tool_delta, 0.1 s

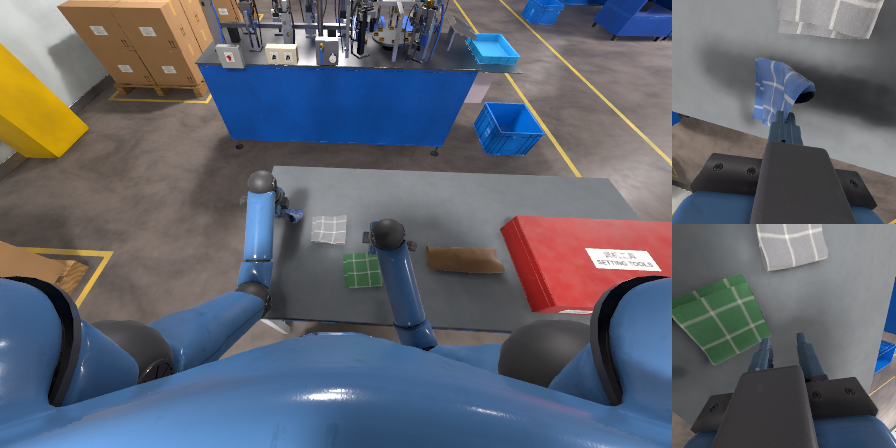R 127 669 350, 2 92 40, 9 -40 91, 36. L -207 698 483, 1 98 22, -7 22 -97, 3. Base. Head 0 58. Camera 1582, 0 85 53, 100 0 0

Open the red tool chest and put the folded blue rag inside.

R493481497493501497501 L499497480503500499497 B500500500
